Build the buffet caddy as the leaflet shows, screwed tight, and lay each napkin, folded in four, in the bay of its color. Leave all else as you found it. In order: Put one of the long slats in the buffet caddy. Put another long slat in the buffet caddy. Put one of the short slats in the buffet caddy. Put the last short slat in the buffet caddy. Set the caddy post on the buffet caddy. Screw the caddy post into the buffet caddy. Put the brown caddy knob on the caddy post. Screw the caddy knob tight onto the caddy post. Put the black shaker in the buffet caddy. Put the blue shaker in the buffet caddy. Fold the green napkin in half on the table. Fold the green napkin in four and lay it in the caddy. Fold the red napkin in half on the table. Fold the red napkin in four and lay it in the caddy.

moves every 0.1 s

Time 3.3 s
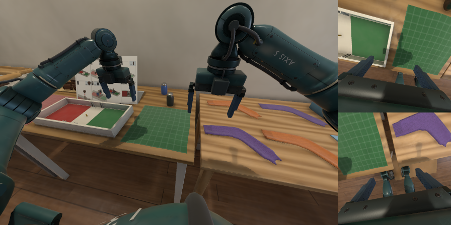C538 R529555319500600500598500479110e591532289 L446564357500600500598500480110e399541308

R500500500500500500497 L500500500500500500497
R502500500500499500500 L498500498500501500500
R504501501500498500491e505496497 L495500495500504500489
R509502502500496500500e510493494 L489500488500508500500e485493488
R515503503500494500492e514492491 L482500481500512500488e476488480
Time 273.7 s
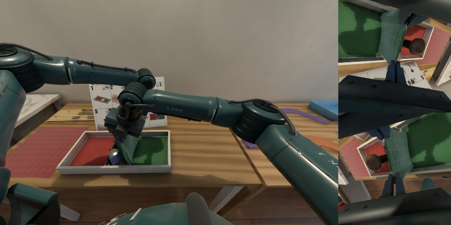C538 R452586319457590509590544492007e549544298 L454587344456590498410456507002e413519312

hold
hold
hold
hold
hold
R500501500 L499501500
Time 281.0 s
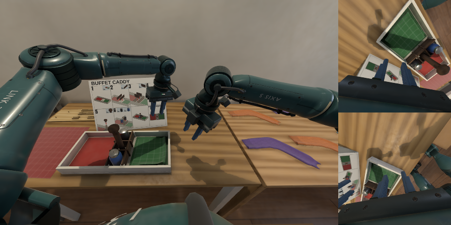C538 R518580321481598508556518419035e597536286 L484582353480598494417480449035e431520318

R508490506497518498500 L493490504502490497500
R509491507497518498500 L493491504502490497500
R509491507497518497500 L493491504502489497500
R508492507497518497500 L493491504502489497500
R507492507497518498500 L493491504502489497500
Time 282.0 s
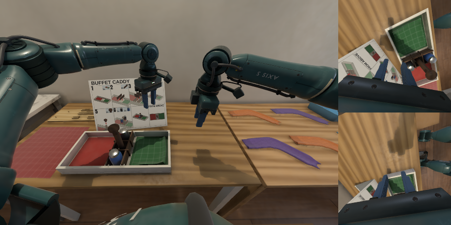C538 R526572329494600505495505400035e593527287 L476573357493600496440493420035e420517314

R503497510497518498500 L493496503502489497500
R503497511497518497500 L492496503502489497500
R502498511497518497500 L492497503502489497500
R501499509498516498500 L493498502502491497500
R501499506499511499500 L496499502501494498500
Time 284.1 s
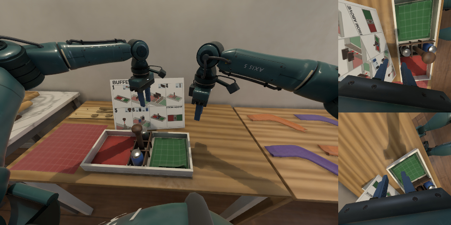C538 R528571335500600500459500409035e588525289 L472572359500600500459500409035e415517312

L499500500 B499532518
B500533519
B500535520
B499537521
B499538522
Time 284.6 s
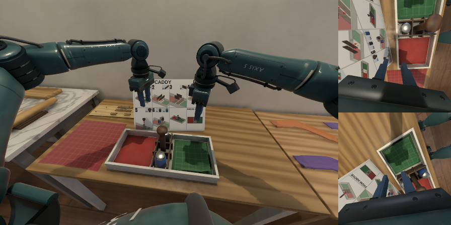C538 R528571335500600500459500409035e589525289 L472572359500600500459500409035e416517312

B499539523
B499539523
B499540523
B499540523
B499540523
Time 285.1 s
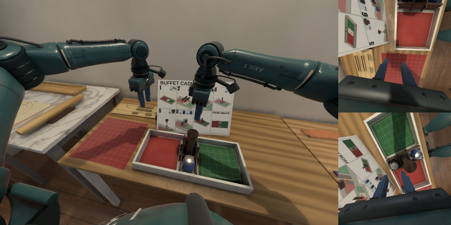C538 R528571335500600500459500409035e589525289 L472572359500600500459500409035e416517312

B499540523
B500540522
B500539522
B499537522
B499536521
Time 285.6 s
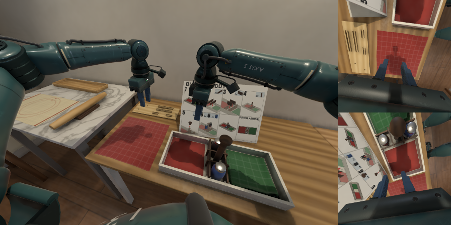C538 R528571335501600500459500409035e589525289 L472572359500600500459500409035e416517312

B499535520
B500533519
B500531518
B500529517
B499527515
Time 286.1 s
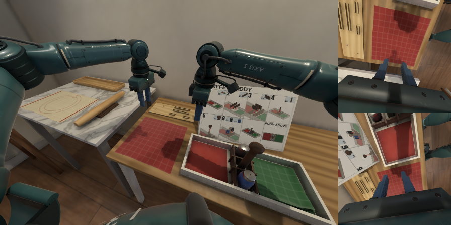C538 R528571335501600500459500409035e588525289 L472572359500600500459500409035e415517312

B499524514
B500522512
B500519511
B500516509
B500513508
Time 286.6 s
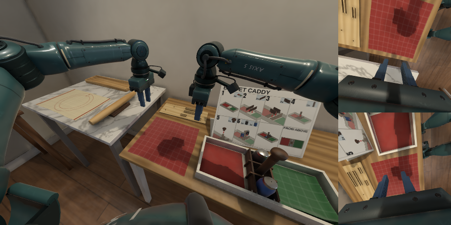C538 R528571335501600500459500409035e587525289 L472572359501600500459500409035e414517312

B500510506
B500507504
hold
hold
hold
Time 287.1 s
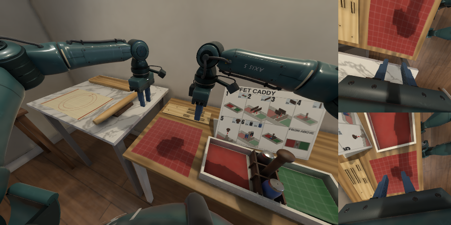C538 R528571335500600500459500409035e586525290 L472572359500600500459500409035e413517312

hold
hold
R500507501 L500507501
R501516501 L501516502
R502531503 L501531503
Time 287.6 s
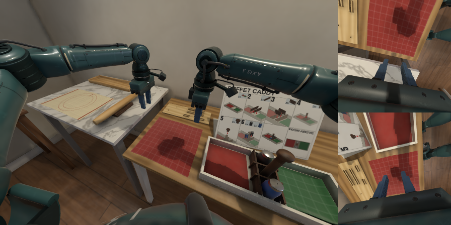C538 R528575336500600500459500409035e587527290 L472576360500600500459500409035e413519312

R503542504 L501543505
R502547504 L501547506e504518506
R502545504 L502545505e505516506
R502542503 L502541503
R501539502 L501539503500501500500
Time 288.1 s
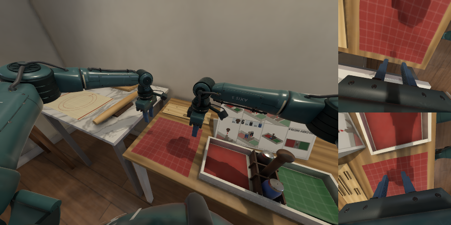C538 R529599337501600500459500409035e587538291 L473600362500600500459500409035e415528316

R501538501 L500537503
R501535501 L499534503
R501532501 L499531502
R500529501 L499529502e505512503
R500527501 L500527501e506510503
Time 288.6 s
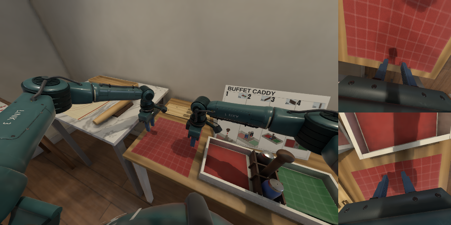C538 R529617338501600500459500409035e586548291 L473618363500600499458499409035e418538318

R500524501 L500524501e505510502
R499518500 L499518500
R499510500 L500510501
R500503500 L500503501
L500501500
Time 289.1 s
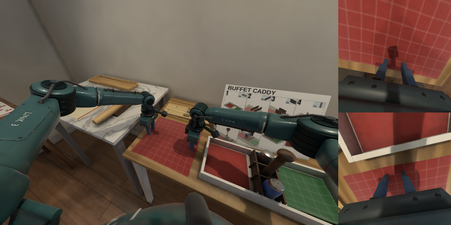C538 R529623338500600500459500409035e585551292 L472623364500600500458500409035e419540318

hold
hold
R500503500 L500503500
R500507500 L500506500
R500508500 L500507500
R500506500 L500505500
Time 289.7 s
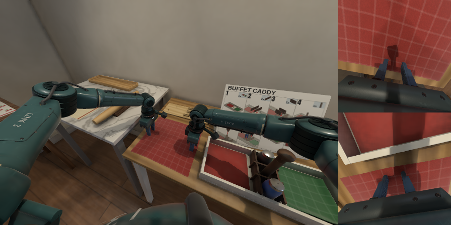C538 R529625338500600500459500409035e585552291 L472625363500600500458500409035e419541318

R500504500 L501504500
hold
hold
R499503500500500500495 L500503499500500500495
hold
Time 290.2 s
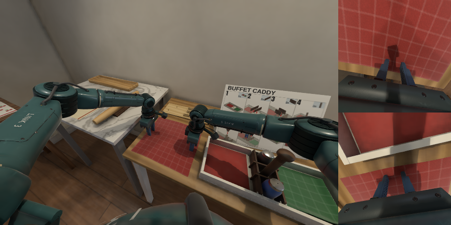C538 R529625338500600500459500409031e585553292 L473626364500600500458500409030e420542319

L500503500
hold
hold
R500503500500500500494 L500503500500500500494
hold
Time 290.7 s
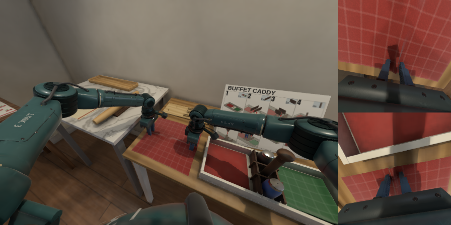C538 R529625338500600500459500409025e585553292 L473625364500600500458500409024e420542319

hold
hold
R501503500500500500495 L500502500500500500495
hold
hold
hold
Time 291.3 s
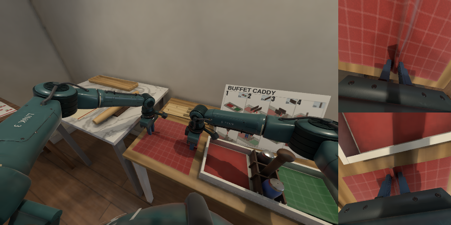C538 R529625338500600500459500409020e585553292 L473625364500600500458500409020e420542319

R500503500500500500495 L500503500499500500495
hold
hold
hold
R500503500500500500495 L500503500500500500495
hold
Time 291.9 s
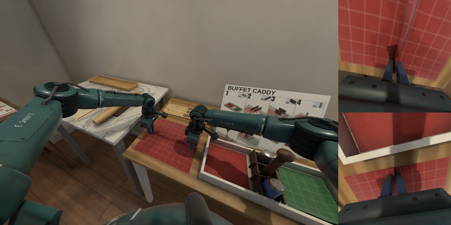C538 R529625338500600500459500409011e585553292 L473625364500600500458500409011e420542319

hold
hold
R501503500500500500497 L500502500500500500497
hold
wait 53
R501499501 L500499500
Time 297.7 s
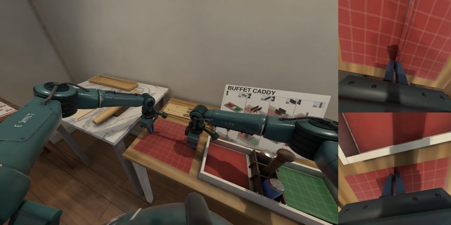C538 R529625338500600500459500409007e585553292 L473625364500600500458500409006e420542319

R501494501 L500494500
R501485501 L500484501
R501477501 L500476501
R501474501 L501473502
R501474502 L502474502e500484499
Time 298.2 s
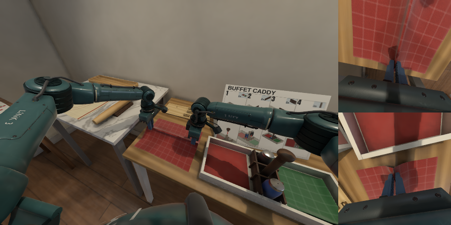C538 R530617339500600501459501409007e587548291 L473617364500600500458500409006e418538318

R502474502 L503475502
R503474503 L503475503
R503474504 L504475504
R504474505 L504475505
R505475505 L505475505
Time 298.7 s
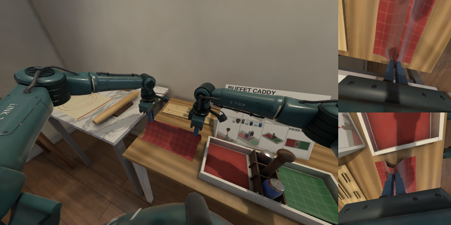C538 R531603340500600501459500409007e588542291 L475603366500600500458500409006e419531318

R506476506 L506475506
R507476506 L508475506
R508477506 L507476506e510489501
R506482505e500488499 L505482505e508490501
R503489503 L503489504
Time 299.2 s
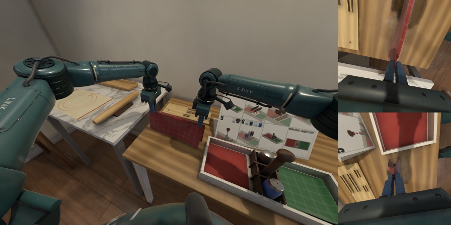C538 R535591343500600500459500409007e588536291 L478590369500600500458500409006e423527318

R501495502 L501496502
hold
hold
hold
hold
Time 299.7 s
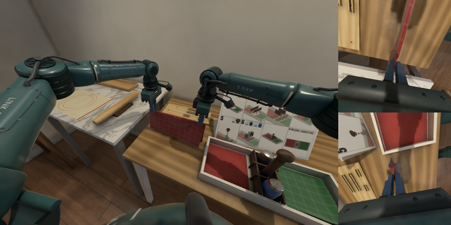C538 R535590344500600500459500409007e588535291 L478590369500600500458500409006e424526318

hold
hold
hold
hold
hold
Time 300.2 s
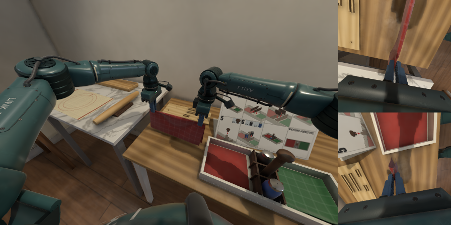C538 R535590344500600500459500409007e588535291 L478590369500600500458500409006e424526318

hold
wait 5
R499501497 L499501498
R498502494502500499500 L498502494502500499500
R496505490504500498500 L495505490504500498500
R494507486506500497500 L493507486506500497500
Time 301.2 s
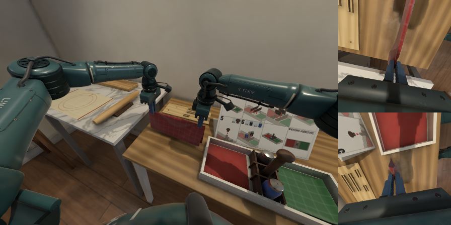C538 R534591341501600503459504409007e589535290 L477591367501600503458503409006e420526317

R493509484507500497500 L493509484506500497500
R494511485507500497500 L493511485506500497500
R494512486506500498500 L494513486506500497500
R494514487505500498500 L494514487506500497500
R495515487506500497500 L494515487506500497500
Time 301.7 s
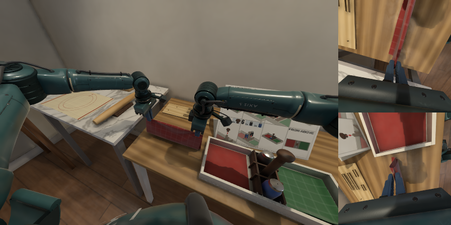C538 R530597334506599515459517410007e592536289 L474597359507599515459516410006e407528312

R495516487506500497500 L494516487506500497500e485502492
R494515487506500497500 L495516487506500498500e486502492
R494514487506500497500 L495514487506500498500
R494515487506500497500 L494515487506500497500
R494514488507500497500 L494514487507500496500
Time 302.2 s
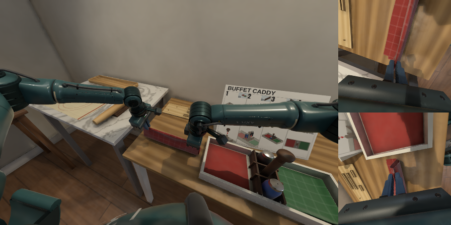C538 R527605327512596527461529413007e591538290 L471605352512596526460528413006e399530308

R494514487507500497500 L494514487507500497500
R495513487507500497500 L494514487507500497500
R495513487507500497500 L493514487507500497500
R494514487506500497500 L494513487507500497500
R493514487506500497495 L494513486506500497500
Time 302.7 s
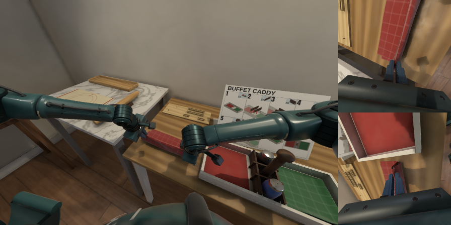C538 R524612320517591539463542417005e586541292 L468613345517591538462542417006e391536302

R493514487506500497500 L494513486506500497500
R494513486506500497500 L493513486506500497500
R494512485506500498500 L494513486506500497500
R494512485506500498500 L494513486506500498500
R494512486506500497500 L494512486506500498500
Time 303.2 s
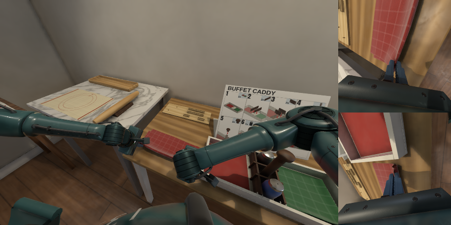C538 R521619312521585549465553423002e579547294 L464620338522585548465553423006e385542296

R495509490504500498500 L495508489504500498500
R497505493503500499500 L497504493503500498500
R499502497 L499502497
hold
hold
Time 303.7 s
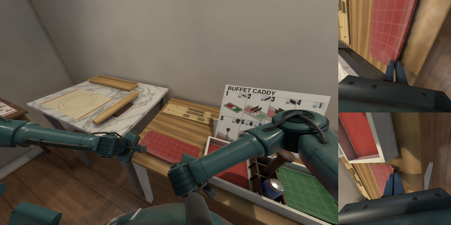C538 R519622309523582553466558426002e575550295 L463622334524582552466557425006e382545293

hold
R500500500500500500521 L500500500500500500516
hold
hold
hold
hold
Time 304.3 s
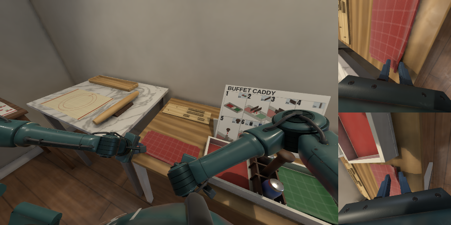C538 R519622309523582553466558426023e575550295 L463622334524582552466557425022e383545293

hold
R500499499 L499498499
R499496497 L499496498
R498492495 L498493496e497494497
R497489493 L497490494
R497488492499500500500 L496488492499500501500
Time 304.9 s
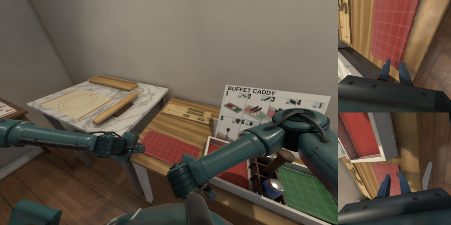C538 R519619308523582553466558426023e574549296 L462620333524582552466557425022e381543291

R496488491497500501500e498492501 L496487491497500502500
R496486491495500502500 L496485491495500502500
R496482493493500503500 L497482493493500503500
R498482495492500503500 L498482495492500504500
R499485498493501503500 L499485498493500504500
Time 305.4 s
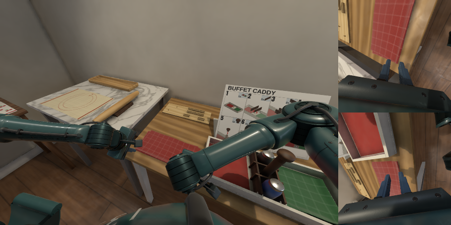C538 R517610303520587545464549420023e576544295 L460610329520588544464548420022e379539289

R500490500495501502500 L500490500495500502500
R500495501497500501500 L500495500497500501500
hold
hold
hold
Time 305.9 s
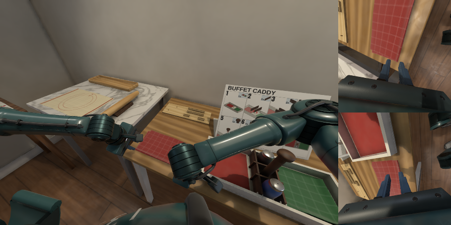C538 R517607303518590540463544418023e579542295 L460607328518590539463543418022e380537290

R501500503500502501504 L500500500499498499505
R503500506499505502505 L501500500498495499500
R505499511498510504500 L501499500495491499500
R506498516497513506503 L502499501493487498504
R507498518496515508500 L503498501492485498500e509493511
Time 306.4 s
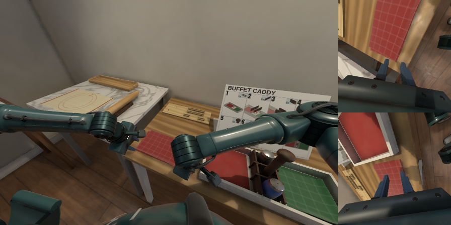C538 R519607308518592535450539423031e582543294 L460607329515592536474539411031e382536292

R506498518496516508503 L503499500492484498504e511493512
R505499518496516507500 L504499500493484498500
R504500518497515507503 L504500499492485498504
R504501518497515507500 L505500500492485498500
R503500518496515507504 L506500500492485498500
